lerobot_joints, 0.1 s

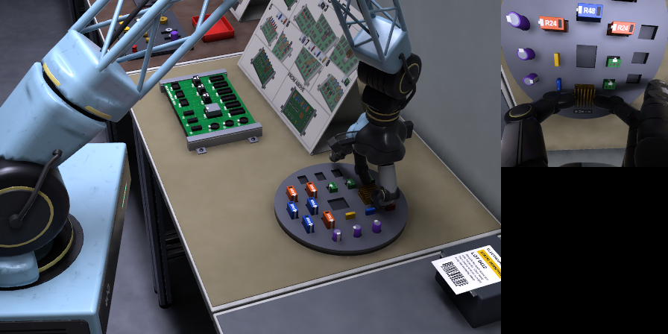R joints -23 46 13 104 -14 31 -61, 613 359 33, -1 3 -100, -26 97 3, 27, tips 0 -27 158, 30 114 166, 0 24 160, -30 116 164. Torso joints 580. Camera 346 -684 919, 2 79 -62, 100 -3 0
{"j1.pos": -22.7, "j2.pos": 45.6, "j3.pos": 12.6, "j4.pos": 104.3, "j5.pos": -14.1, "j6.pos": 30.9, "j7.pos": -61.4, "grip.pos": 18, "thumb_x.pos": 0.0, "thumb_y.pos": -26.6, "thumb_z.pos": 158.0, "index_x.pos": 30.3, "index_y.pos": 114.2, "index_z.pos": 165.8, "middle_x.pos": 0.0, "middle_y.pos": 24.0, "middle_z.pos": 159.9, "ring_x.pos": -30.3, "ring_y.pos": 116.1, "ring_z.pos": 164.4, "t1.pos": 580.1}

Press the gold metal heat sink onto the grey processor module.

{"j1.pos": -22.4, "j2.pos": 44.3, "j3.pos": 13.0, "j4.pos": 104.6, "j5.pos": -13.9, "j6.pos": 31.9, "j7.pos": -61.5, "grip.pos": 8, "thumb_x.pos": 0.0, "thumb_y.pos": -21.6, "thumb_z.pos": 155.9, "index_x.pos": 30.3, "index_y.pos": 115.2, "index_z.pos": 164.8, "middle_x.pos": 0.0, "middle_y.pos": 16.0, "middle_z.pos": 156.9, "ring_x.pos": -30.3, "ring_y.pos": 115.1, "ring_z.pos": 165.4, "t1.pos": 580.2}
